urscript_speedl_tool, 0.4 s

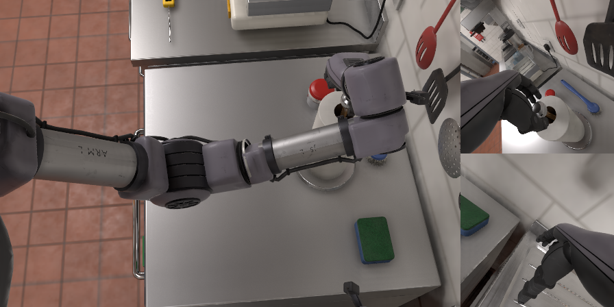R 299 999 92, 0 100 0, 100 0 8, 96, tips 15 -12 123, 26 105 124, 5 106 125, -16 106 122, -40 102 103. L 219 776 482, 1 100 -1, -3 -1 -100, 40, tips 15 -19 125, 23 -74 125, 5 -74 126, -11 -40 66, -27 -38 59. Camera 1983, -1 90 43, 100 1 0

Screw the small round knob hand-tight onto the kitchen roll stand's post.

speedl(in_tool([0.000, 0.000, 0.000, 0.00, 0.00, 0.00]), a=5) # right
rq_move(0) # right
set_thumb([0.000, 0.000, 0.000]) # right
set_index([0.000, 0.000, 0.000]) # right
set_middle([0.000, 0.000, 0.000]) # right
set_ring([0.000, 0.000, 0.000]) # right
set_little([0.000, 0.000, 0.000]) # right
speedl(in_tool([-0.003, -0.001, -0.002, 0.01, 0.01, -0.60]), a=5) # left
rq_move(186) # left
set_thumb([0.000, -0.016, 0.000]) # left
set_index([-0.002, 0.016, 0.000]) # left
set_middle([0.000, 0.016, 0.000]) # left
set_ring([0.000, 0.000, 0.000]) # left
set_little([0.000, 0.000, 0.000]) # left
